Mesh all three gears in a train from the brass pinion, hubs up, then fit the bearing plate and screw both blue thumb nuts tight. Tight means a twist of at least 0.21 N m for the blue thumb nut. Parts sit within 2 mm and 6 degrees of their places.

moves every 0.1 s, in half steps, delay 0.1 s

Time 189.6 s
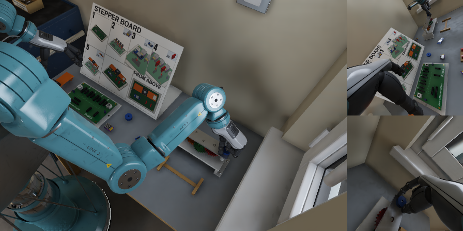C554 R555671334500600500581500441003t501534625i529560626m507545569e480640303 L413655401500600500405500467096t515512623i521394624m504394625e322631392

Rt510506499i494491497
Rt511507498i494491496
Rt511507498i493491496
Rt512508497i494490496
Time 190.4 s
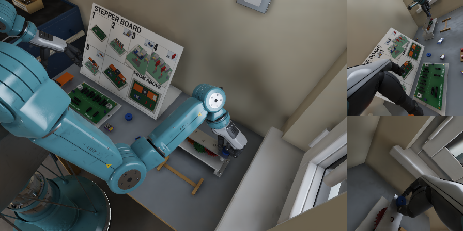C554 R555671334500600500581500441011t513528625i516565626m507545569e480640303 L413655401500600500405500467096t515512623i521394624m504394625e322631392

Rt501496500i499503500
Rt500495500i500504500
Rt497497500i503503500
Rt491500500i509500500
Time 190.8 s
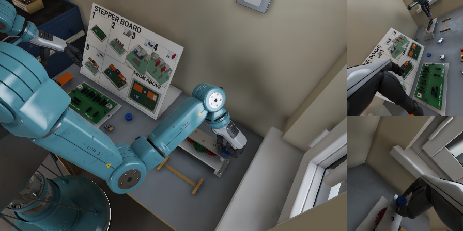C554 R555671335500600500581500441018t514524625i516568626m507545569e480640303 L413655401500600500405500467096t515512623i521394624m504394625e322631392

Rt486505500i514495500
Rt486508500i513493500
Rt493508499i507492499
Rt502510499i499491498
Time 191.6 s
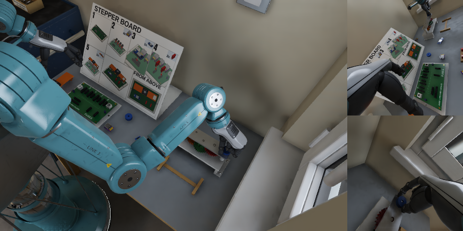C554 R555671335500600500581500441003t501534625i529559626m507545569e480640303 L413655401500600500405500467096t515512623i521394624m504394625e322631392

Rt511506499i494492497
Rt511507498i494491496
Rt511508497i493491496
Rt511509497
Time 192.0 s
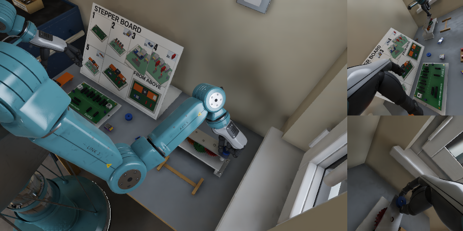C554 R555671334500600500581500441009t507530625i523562626m507545569e480640303 L413655401500600500405500467096t515512623i521394624m504394625e322631392

Rt511510497i494490496
hold
Rt508512497
Rt502498500i498502500
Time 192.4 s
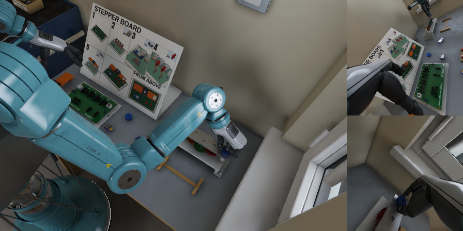C554 R555671334500600500581500441012t514528625i516564626m507545569e480640303 L413655401500600500405500467096t515512623i521394624m504394625e322631392

Rt501495500i499505500
Rt499496500i501505500
Rt494499500i507502500
Rt487503500i512497500
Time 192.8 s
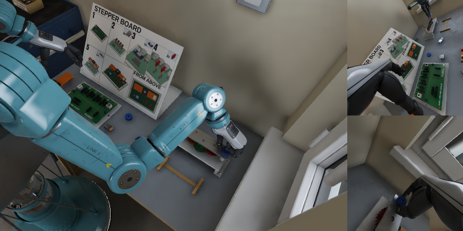C554 R555671334500600500581500441018t512524625i518569626m507545569e480640303 L413655401500600500405500467096t515512623i521394624m504394625e322631392

Rt485507500i514493500
Rt490508500i510492500
Rt499509499i502491499
Rt506512499i495489498
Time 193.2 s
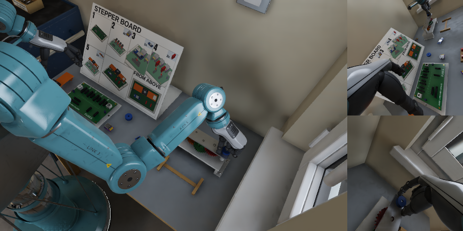C554 R555671334500600500581500441008t498530625i532562626m507545569e480640303 L413655401500600500405500467096t515512623i521394624m504394625e322631392

Rt510512499i493488497
Rt510506500i494491498
Rt510506499
Rt510506499i494492497
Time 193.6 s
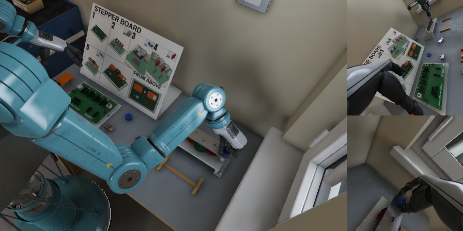C554 R555671334500600500581500441004t502533625i528559626m507545569e480640303 L413655401500600500405500467096t515512623i521394624m504394625e322631392

Rt510507498i493492496
Rt511507498i493492496
Rt512509497i493491496
Rt512510497i494490496
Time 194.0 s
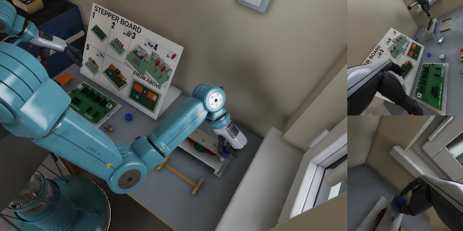C554 R555671334500600500581500441009t507530625i522563626m507545569e480640303 L413655401500600500405500467096t515512623i521394624m504394625e322631392

Rt511511497i495489496
Rt510512497
Rt505499500i498501500
Rt504496500i499505500
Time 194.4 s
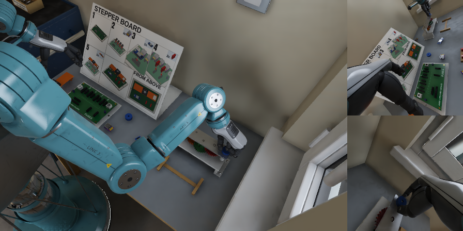C554 R555671334500600500581500441013t512527625i516564626m507545569e480640303 L413655401500600500405500467096t515512623i521394624m504394625e322631392

R500500500t503496500
Rt497498500i504503500
Rt489501500i510499500
Rt485506500i514495500
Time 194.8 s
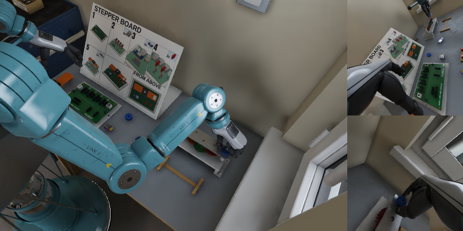C554 R555671334500600500581500441018t512524625i518568626m507545569e480640303 L413655401500600500405500467096t515512623i521394624m504394625e322631392

Rt486508500i512493500
Rt495509499i506492499
Rt504511499i498490498
Rt509512499i493488497
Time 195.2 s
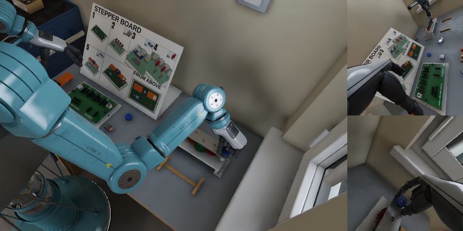C554 R555671334500600500581500441005t498532625i531560626m507545569e480640303 L413655401500600500405500467096t515512623i521394624m504394625e322631392

Rt511507500
hold
Rt510506499i495492497
Rt511506499i494492497
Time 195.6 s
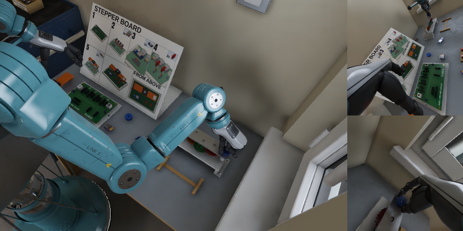C554 R555671334500600500581500441003t502534625i528559626m507545569e480640303 L413655401500600500405500467096t515512623i521394624m504394625e322631392

Rt512506498i493492496
Rt513507498i493492496
Rt514508498i493491497
Rt514509498i494491497
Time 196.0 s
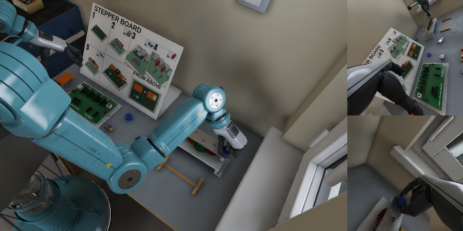C554 R556671335500600500581500441008t504531624i521562626m507545569e480640303 L413655401500600500405500467096t515512623i521394624m504394625e322631392

Rt514510498i495490497
Rt510498501i496501500
Rt509496501i497504500
Rt507494500i499506500
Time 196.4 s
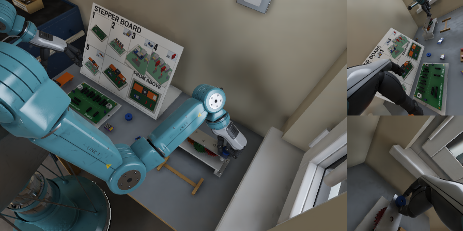C554 R555671334500600500581500441013t512527625i515565626m507545569e480640303 L413655401500600500405500467096t515512623i521394624m504394625e322631392

Rt501496500i502504500
Rt493499500i508501500
Rt486504500i513496500
Rt485508500i514493500
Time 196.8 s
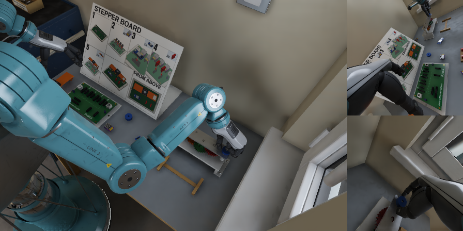C554 R555671334500600500581500441018t510523625i520568626m507545569e480640303 L413655401500600500405500467096t515512623i521394624m504394625e322631392

Rt491509499i508492499
Rt501510499i501491498
Rt508512499i495489497
Rt510511499i493488497
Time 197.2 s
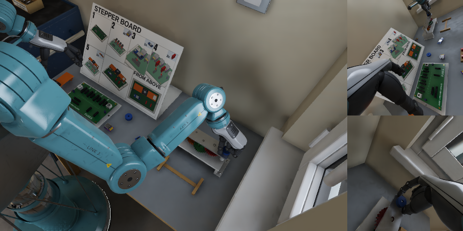C554 R555671334500600500581500441003t500534624i530559625m507545569e480640303 L413655401500600500405500467096t515512623i521394624m504394625e322631392

Rt510507500i494490498
Rt510506499i494491497
Rt511506499i494491497
Rt512507498i493491496
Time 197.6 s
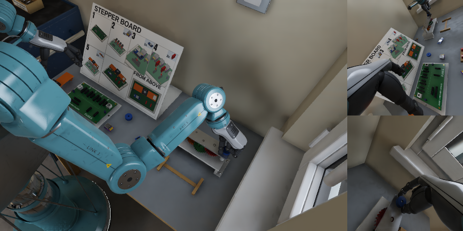C554 R555671334500600500581499441004t501533624i527560626m507545569e480640303 L413655401500600500405500467096t515512623i521394624m504394625e322631392

Rt513507498i493492496
Rt514507498i493491496
Rt515507498
Ri496490497
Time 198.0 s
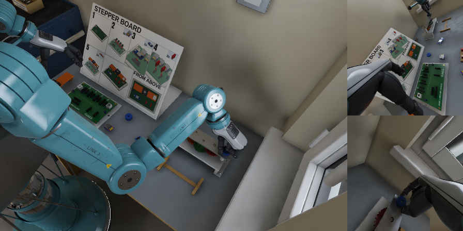C554 R555671334500600500581499441007t503532623i520562626m507545569e480640303 L413655401500600500405500467096t515512623i521394624m504394625e322631392

Rt515509499i497490497
Rt512506500i498493498
Rt510498501i499501500
Rt508491501i499507500
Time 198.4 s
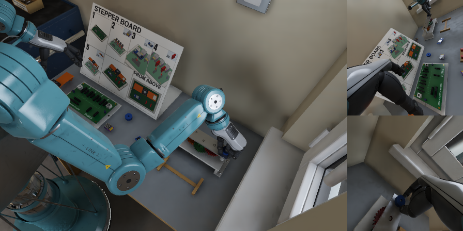C554 R555671333500600499581500441007t506532623i516563625m507545569e480640303 L413655401500600500405500467096t515512623i521394624m504394625e322631392

hold
hold
hold
Rt501499500
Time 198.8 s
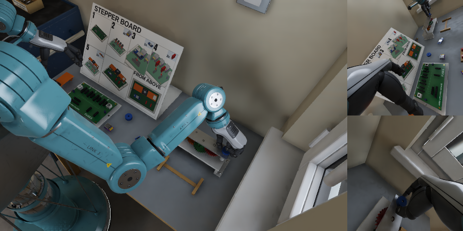C554 R555671334500600500581500441019t515523624i515569625m507545569e480640303 L413655401500600500405500467096t515512623i521394624m504394625e322631392

Rt500501500
Rt500501500m500500502
Ri500501500m499500502
Rm499500502
Rt500498500i500503500m500500502
Ri500502500m500500502
R500502500
Rm500499501
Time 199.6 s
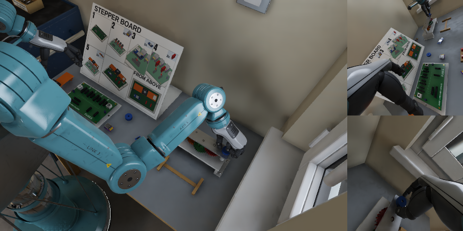C554 R555671334500600500581500441021t515522624i515572625m506545573e480640303 L413655401500600500405500467096t515512623i521394624m504394625e322631392

R500502500m500499501
R500502500
Rm500500501
R500502500t501499500
hold
R500504500
hold
R500500500
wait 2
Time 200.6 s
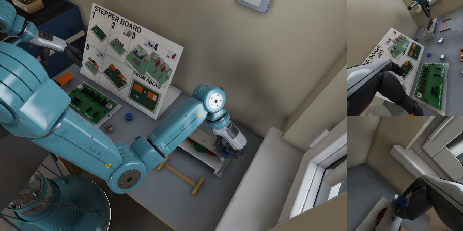C554 R555671334500600500581500441021t515522624i515572625m506544574e480640303 L413655401500600500405500467096t515512623i521394624m504394625e322631392

hold
Rt501499501
hold
Rt500503500i500496500
Rt500506500i500494500
R500502502
Rt500506500i500494500
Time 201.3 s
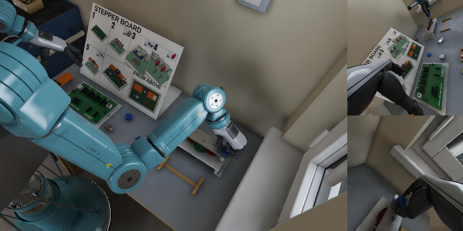C554 R555671335500600500581500441016t515525625i515567626m506544574e480640303 L413655401500600500405500467096t515512623i521394624m504394625e322631392

Rt500500499i500497500
Rt501505499i501495499m500500499
Rt501510497i502491497m500500497
R500502500t501510498
R500504500t501510498i501491498m500500497
Rt501509498i501492498m500500497
Rt501510498i501491498m500500497
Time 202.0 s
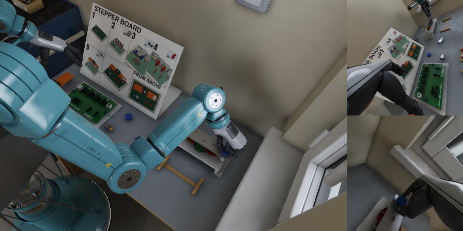C554 R555671335500600500581500441013t515526624i515566625m506544571e480640303 L413655401500600500405500467096t515512623i521394624m504394625e322631392

Rt501511497i501490497m500500497
Rt501512497i502488497m500500497
Rm500500497
Rm500500497
